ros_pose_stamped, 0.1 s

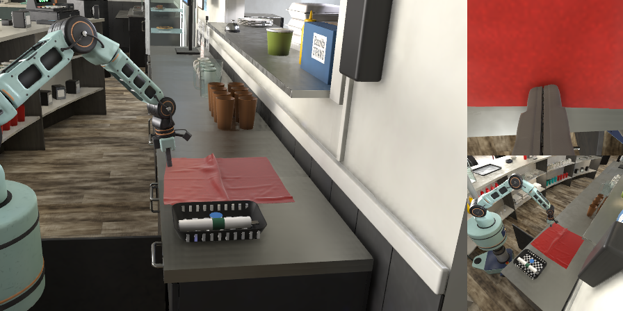R 685 -60 -11, 10 -8 -99, -63 -78 0, 0. Camera -525 -1164 642, 77 53 -34, 58 -81 4
pose: {position: {x: 0.6851, y: -0.0605, z: -0.0105}, orientation: {x: 0.942, y: -0.331, z: 0.060, w: 0.020}}
gripper: {position: 0.0000}

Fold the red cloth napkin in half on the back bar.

pose: {position: {x: 0.6647, y: -0.0480, z: -0.0140}, orientation: {x: 0.953, y: -0.297, z: 0.061, w: 0.018}}
